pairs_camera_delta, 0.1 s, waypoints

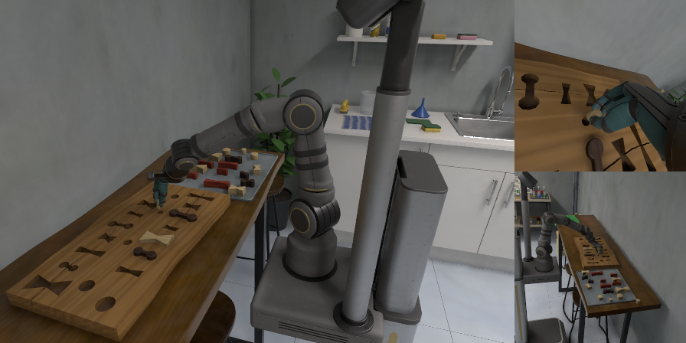R -283 88 992, -21 92 33, -48 -39 78, 8, tips 12 30 104, 20 51 105, 4 50 104. Base. Camera 580, 1 -90 -43

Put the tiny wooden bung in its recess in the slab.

position x=+1 y=+12 z=+0 rotation rx=+1.0 ry=-0.6 rz=+2.0 grip=-8 thumb thumb_x=+1 thumb_y=+12 thumb_z=-4 index index_x=-2 index_y=-7 index_z=-2 middle middle_x=+0 middle_y=-6 middle_z=-3 | base forward=+0 left=+0 turn_left=+0.0
